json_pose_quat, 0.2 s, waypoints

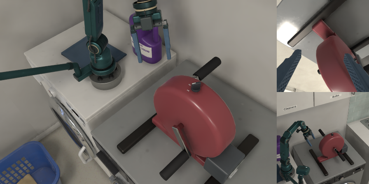R 288 37 288, 34 -15 -93, 71 69 15, 80. Camera 702 -348 805, -51 38 -77, 67 74 -8
{"arm": {"position": [0.288, 0.037, 0.288], "rotation": [0.191, 0.395, 0.899, -0.001], "gripper": 0.080}}

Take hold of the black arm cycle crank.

{"arm": {"position": [0.336, 0.076, 0.300], "rotation": [0.259, 0.540, 0.795, 0.100]}}
